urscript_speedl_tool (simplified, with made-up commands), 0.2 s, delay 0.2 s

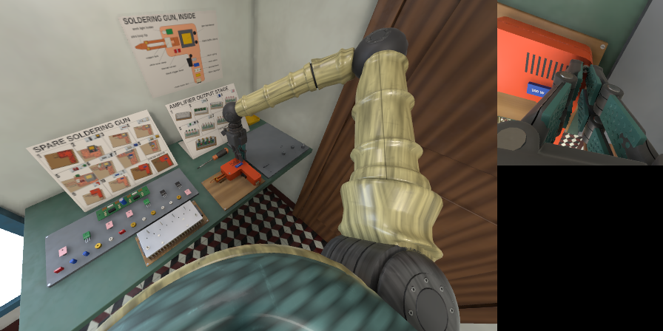R -41 582 609, 11 99 -10, 72 -1 69, 8. Base. Head -27 47. Camera 1455, 0 73 68, 100 0 0

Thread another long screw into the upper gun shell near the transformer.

speedl(in_tool([0.007, -0.038, -0.001, 0.27, 0.00, 2.01]), a=5)
rq_move(255)
set_base([0.000, 0.000, 0.00])
set_head([0.00, 0.00])
